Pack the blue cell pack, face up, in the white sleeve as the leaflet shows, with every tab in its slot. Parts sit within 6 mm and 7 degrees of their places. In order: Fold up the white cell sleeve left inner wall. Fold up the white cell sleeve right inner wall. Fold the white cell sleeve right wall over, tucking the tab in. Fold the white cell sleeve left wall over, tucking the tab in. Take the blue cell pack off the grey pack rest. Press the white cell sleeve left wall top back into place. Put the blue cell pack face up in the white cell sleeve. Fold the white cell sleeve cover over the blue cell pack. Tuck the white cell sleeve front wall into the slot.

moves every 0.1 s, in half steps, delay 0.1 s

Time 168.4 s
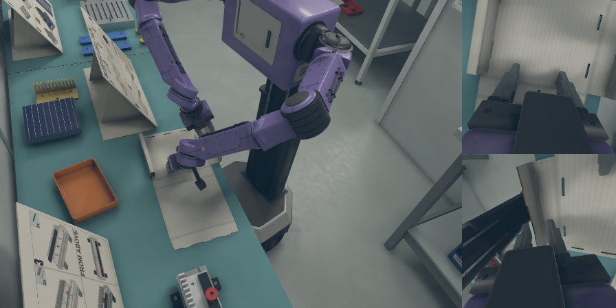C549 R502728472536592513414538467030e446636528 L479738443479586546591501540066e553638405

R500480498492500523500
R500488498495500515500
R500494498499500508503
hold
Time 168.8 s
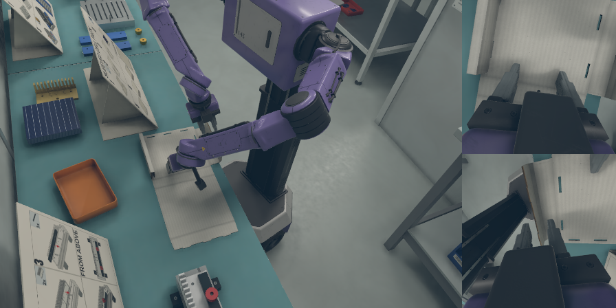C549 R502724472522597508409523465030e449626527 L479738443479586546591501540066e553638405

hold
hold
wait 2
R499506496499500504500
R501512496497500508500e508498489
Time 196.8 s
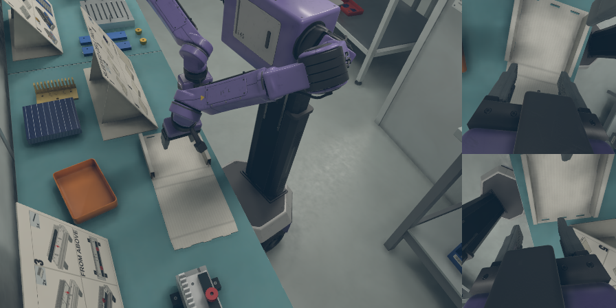C549 R487697474500600499409499458063e443614543 L477700440485595529589500545072e557606413

R437394535502490500500e492464580 L475402504487494494500
R431406532502490500503 L475412502487494494504
R430422530502490500500 L473424503487494494500
R426436527502490500500 L471434503487492492500
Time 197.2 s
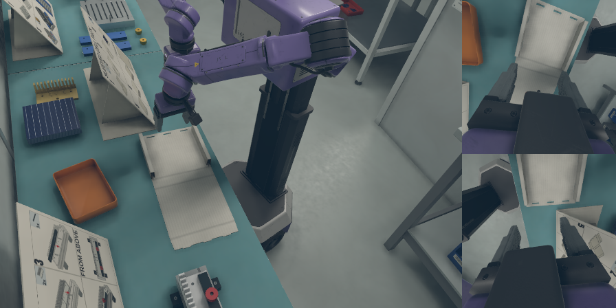C549 R477681479500600499412499453071e442610554 L473685441488597521588501548076e556599419

R420448526502490500500 L469444505489492492500
R412454525502490500504e491508551 L464450508489490492500
R403460521500490500500 L460454509489490494500
R397464520500490500500 L457456511491490494503
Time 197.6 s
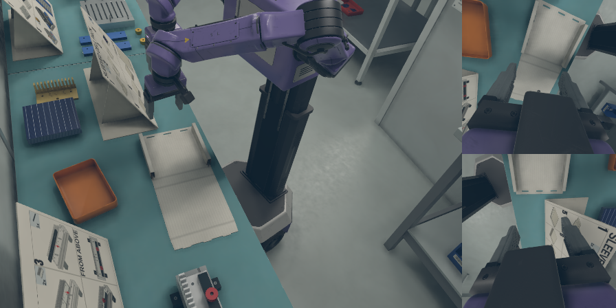C549 R464671484500600499415500448075e441609564 L468675441491599514585500552076e552594426

R391468517500490500500 L455460510491490494500
R390470515502490500500 L455464512491490494500
R390474513502490500500e494516513 L455472512491490494500
R390480513502492502504e493518507 L455476512493492495500
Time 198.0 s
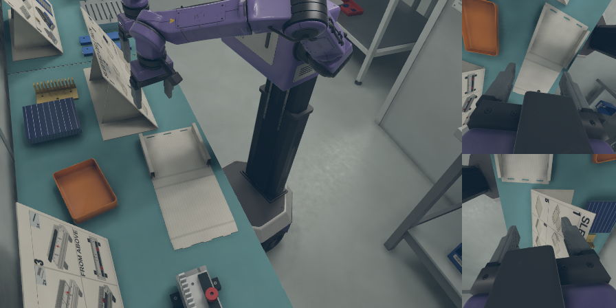C549 R443664487501600499419500442075e439612571 L459667444495600507581500558079e542592435

R392484511500492502500e491520503 L457480513493492495500
R397488510500494502500 L457482513492492497500
R405492507500494502500 L461486511492494497500
R414496505500494502500 L466490510494494497500
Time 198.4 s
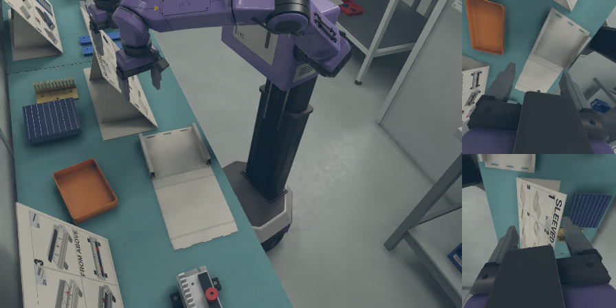C549 R427661488501600500421500438079e438614571 L453664445498600503579500562079e537594440

R424498505500494502500 L470492507496494497500
R437498503 L475496506496496497500
R459500503 L483496503
L491498503
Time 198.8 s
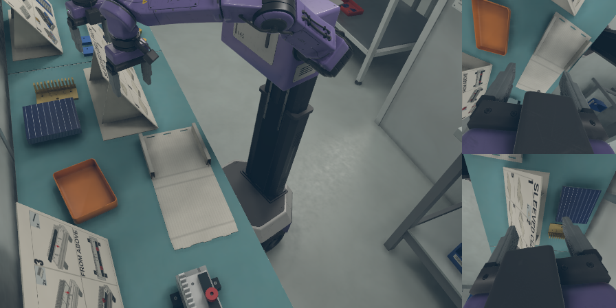C549 R413661489500600500423500436079e437616569 L447662447500600500577500564079e531597444

hold
hold
hold
hold
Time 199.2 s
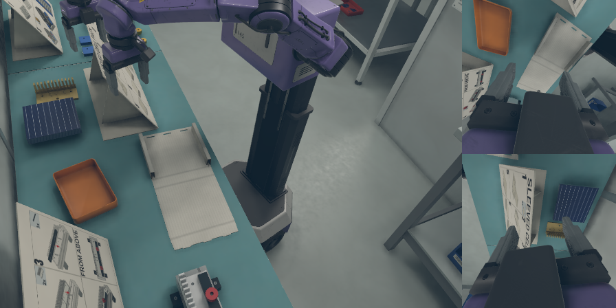C549 R410661489500600499423500436079e437616568 L446662447500600500577500564079e529598445

hold
hold
R502498500
R504496501
hold
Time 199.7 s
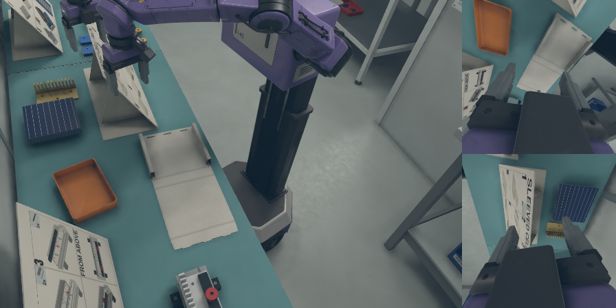C549 R410661489500600499423499436079e437616568 L446662447500600500577500564079e529598445

hold
hold
B501500499
B507500494
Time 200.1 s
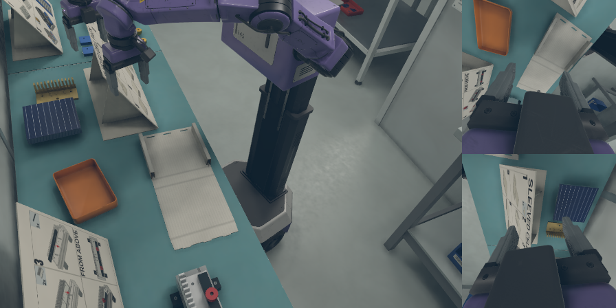C549 R411660489500600499423499436079e437616568 L446662447500600500577500564079e529598445

B519500483
B533499471
R488508498 L488506498 B545498460
B554498454
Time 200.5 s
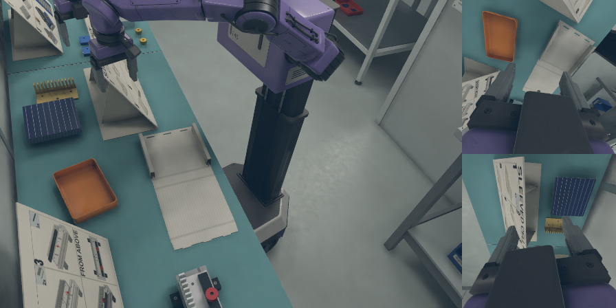C549 R399660494499600499419499442079e431616570 L430661449499600500581501558079e513597441

R489506502 B559498451
B559497449
B555497451
B548498459
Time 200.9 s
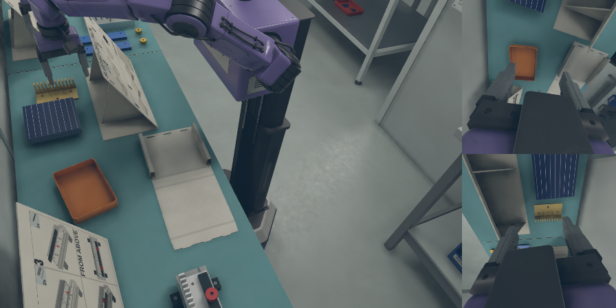C549 R373661504500600500411500455079e417616575 L397662455500600500589500545079e479598435

B538499469
B526499478
R507496497 B512500489
L511494498
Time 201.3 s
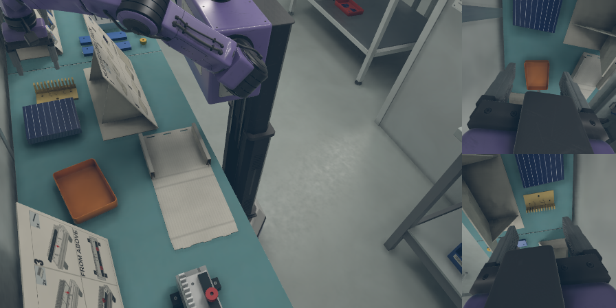C549 R361661510500600499408500461079e411616578 L382663459501600500592500539079e464598434

hold
hold
hold
R494504499
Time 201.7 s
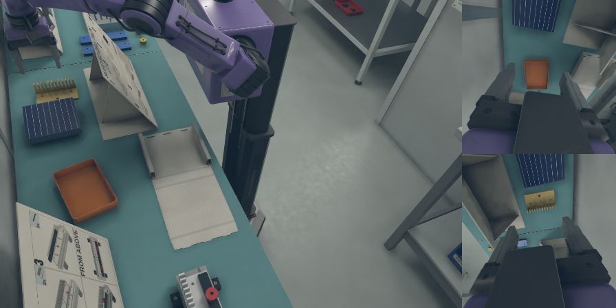C549 R363660510499600499408499461079e411616578 L385661459500600500592501539079e463597433

hold
hold
hold
hold
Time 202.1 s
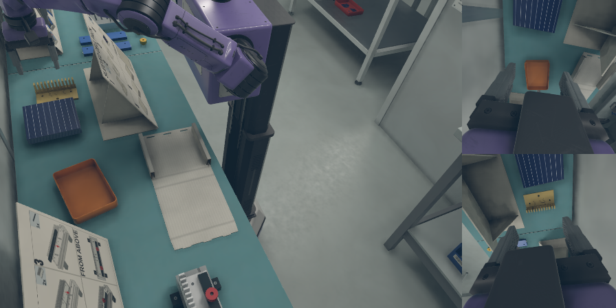C549 R362661510500600500408500461079e411616578 L383662459500600500592500539079e463597433

hold
hold
R498516500 L498514500
R500530500 L500528500
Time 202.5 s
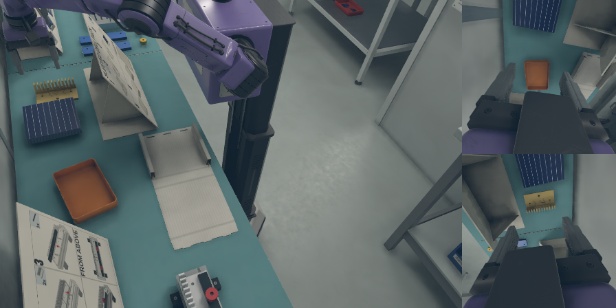C549 R362661510500600500408499461079e411616578 L384662459500600500592500539079e463597433

R500548498 L500546500
R498558500 L498558500
R496572497 L496570499
R496580499e491538506 L496580499
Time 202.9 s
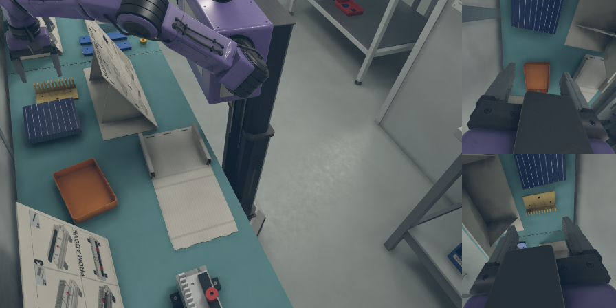C549 R362669510500600500408500461079e410618578 L383670459500600500592500539079e462599433

R496588497e489542504 L494586499
R496592497e491542504 L496590499
R496598497e490544500 L496594499
R496600499 L496596497
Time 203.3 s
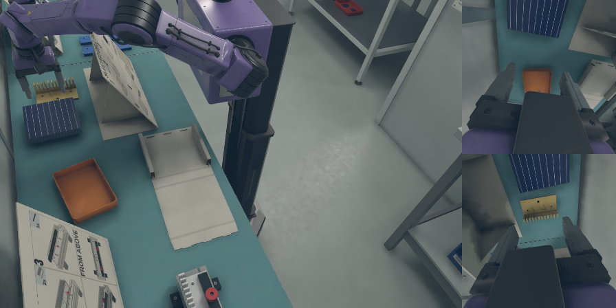C549 R362684510500600500408500461079e409625579 L382685459500600500592500539079e459604433

R496600499 L496596499
R496598499 L494596499
R496594499 L496592499
R496588497e492542488 L498586500
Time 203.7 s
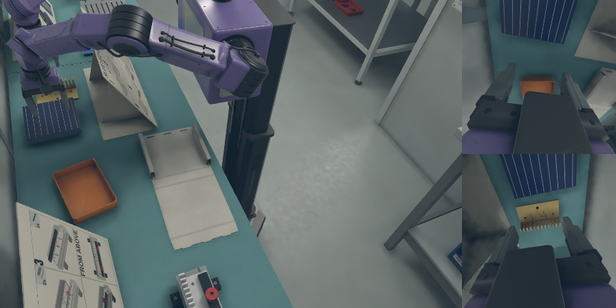C549 R361702509500600500408500461079e407632578 L382702459500600500592500539079e455612433

R496580497e495544493 L498578500
R498572498e496536491 L496570499
R498560498e497528493 L496560499
R498550500 L498546500
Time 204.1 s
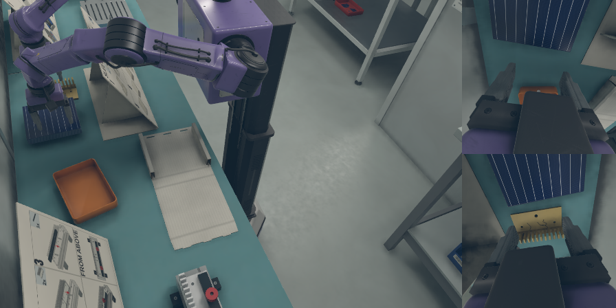C549 R360717509500600500408500461079e406640576 L381716459500600500592500539079e451622435

R498530500 L500528500
R500514500
hold
hold
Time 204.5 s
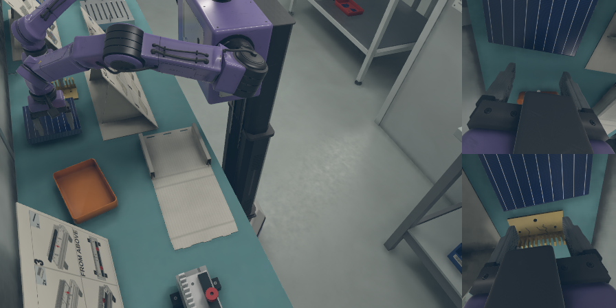C549 R360721509500600500408500461079e406642575 L381720459500600500592500539079e450624435

hold
hold
Re498490498
Re498468487 Le500500500
Re497452481
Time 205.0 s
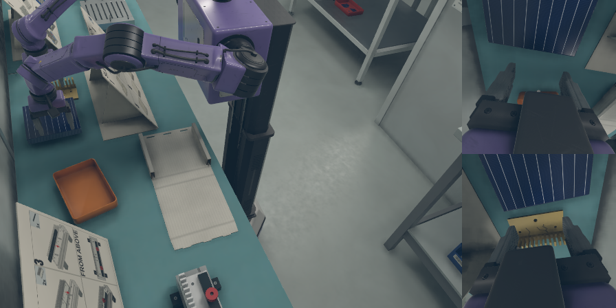C549 R360721509500600500408499461079e406640575 L381720459500600500592500539079e450624435

Re497440471
Re499440469
Re502436464
Re505438460
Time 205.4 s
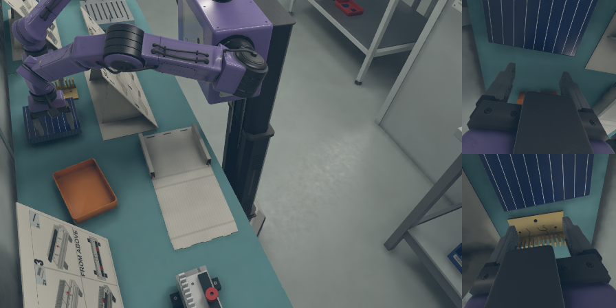C549 R360721509500600500408499461079e405632571 L381720459500600500592500539079e450624435

Re506440454
Re508450457
hold
hold
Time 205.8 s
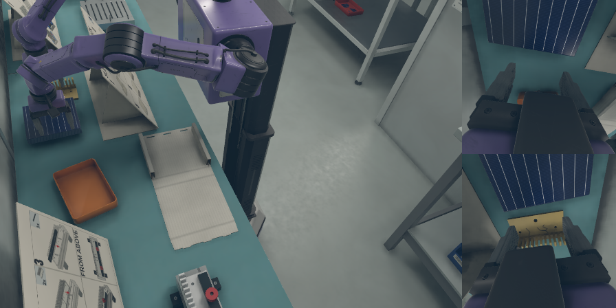C549 R360721509500600499408499461079e406622564 L381720459500600500592500539079e450624435

hold
hold
hold
hold
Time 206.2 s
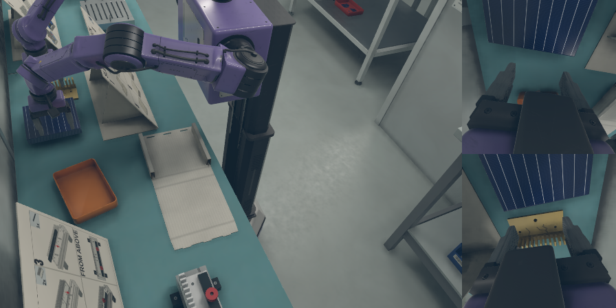C549 R360721509500600499408499461079e407621563 L381720459500600500592500539079e450624435

R500508498 L500508500
R500516498500498500500 L500516500
R501528496 L500528502500498500500
R501534496 L500536502
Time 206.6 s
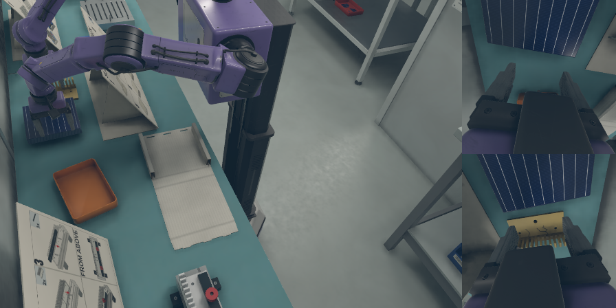C549 R360723509500600500408499460079e406622562 L381722459500600500592500539079e450626435

R501542494 L499542504
R501542494 L499542506
R503544494 L497542506
R503540494 L497540506
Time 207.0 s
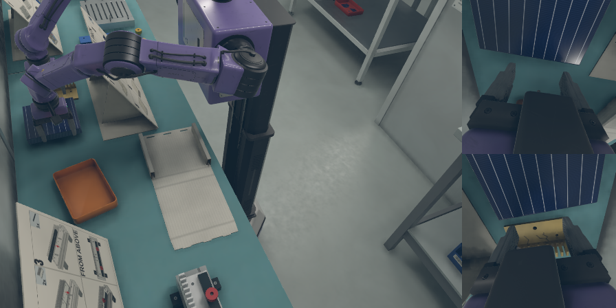C549 R360729508500600500408500460079e406625560 L381729459500600500592500540079e449630437

R503534494 L497534506
R503526496 L499528506
R503518496
R502508498
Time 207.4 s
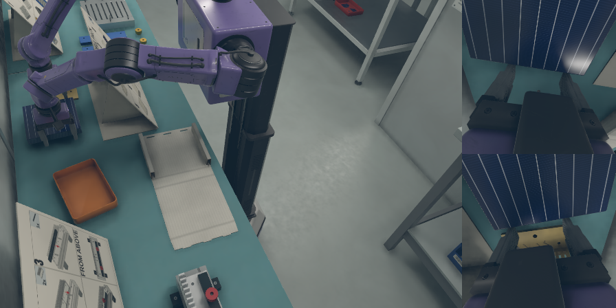C549 R361735507500600500408500460079e405629558 L380734460500600500592500540079e448635438

hold
L500500500
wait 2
R500500498 L500500502
R503500496 L499500504
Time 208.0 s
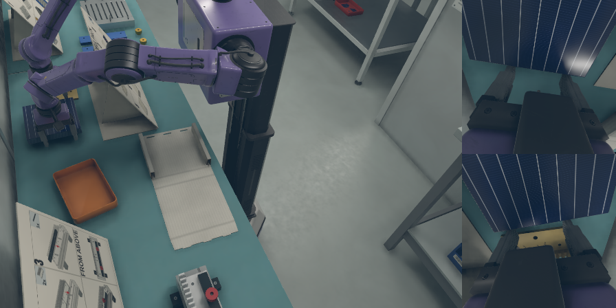C549 R361736507500600500408499460079e405629557 L380735460500600500592500540079e448636438

R503500494 L499500506
R503500492 L499500506
L499500506
R503500492 L497500506
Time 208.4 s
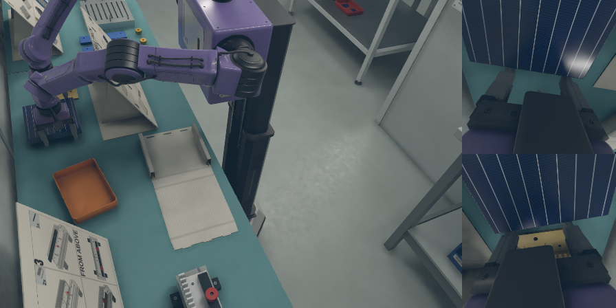C549 R361736506500600500408499460079e405629557 L380735461500600500592500540079e448636439

hold
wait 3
R504500491 L497500508
R504500487 L496500509
R507500485 L496500511
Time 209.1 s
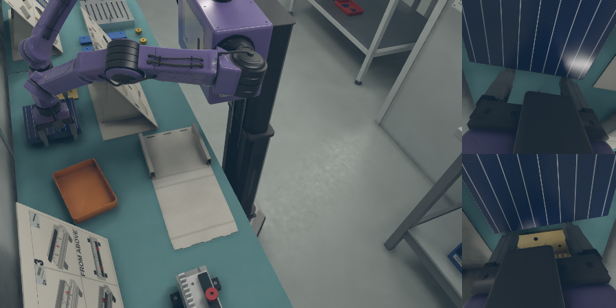C549 R361736506499600500408499460079e405629556 L380735461500600499592500540079e448637440

L496500513
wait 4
R507500483
hold
hold
hold
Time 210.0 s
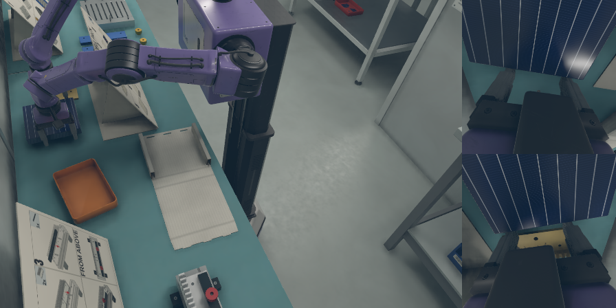C549 R361736506499600501408499460079e405629556 L379735461500600498592500540079e448637440

hold
R507498485
R507496485 L496498513
R507494483 L495494515
R507490485 L496490513
R507486485 L496486513
R507480483 L497482516
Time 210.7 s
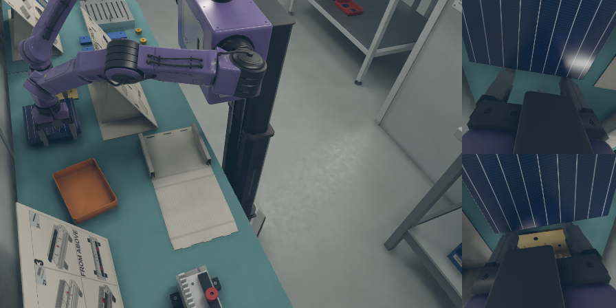C549 R361736506499600501408500460079e405629556 L379735461501600498592500540079e448637440

R509476483 L498478514
R509476483 L499476514
R509480483 L497478516
L497484516
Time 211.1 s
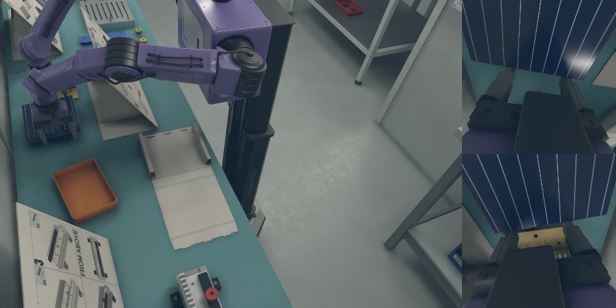C549 R361733506499600501408500460079e405627556 L379732461501600498592500540079e448635440

hold
hold
R507490483
R510490479 L497490518
R510488477 L494490521
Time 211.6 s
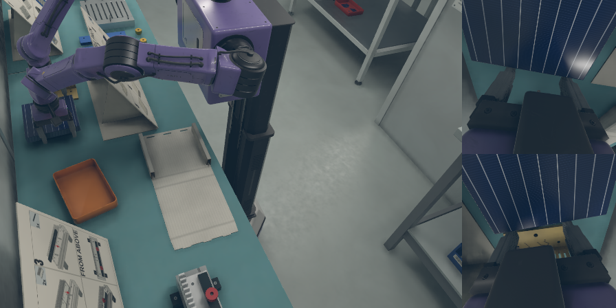C549 R361733506500600502408500460079e405627556 L379732461501600498592500540079e448634440

R511488475 L494488523
L493488525
R513488474 L493486525
R513486474 L495486526
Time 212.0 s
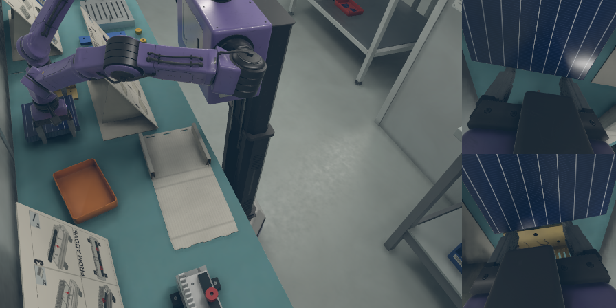C549 R361732506499600502408500460079e405627556 L379732461501600497592500540079e448635440

R513484474 L496486524
R513484474 L496484524
R513484474 L495484526
R513484474 L495484526
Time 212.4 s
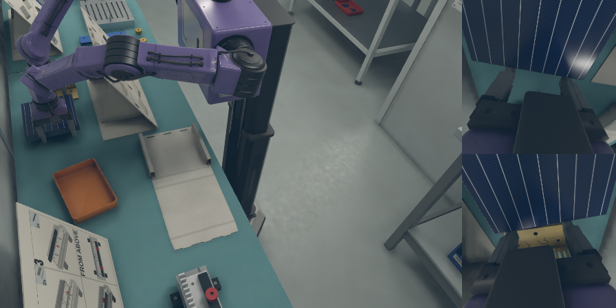C549 R361731506499600502408500460079e405626556 L379731461502600497592500540079e448634440

L495486526
R513486474 L495486526
hold
R513488474
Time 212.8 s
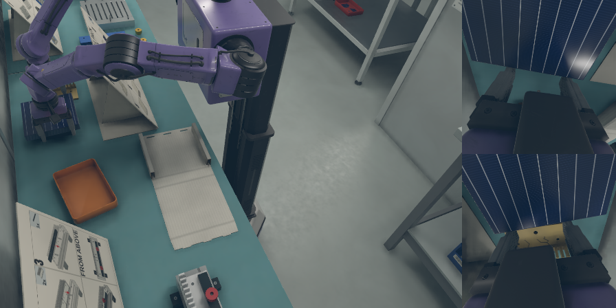C549 R361730506499600502408500460079e406625556 L379730461502600497592500540079e448633440

hold
hold
R513488474 L494486523
R513482474 L494482523
R513476474 L494474523
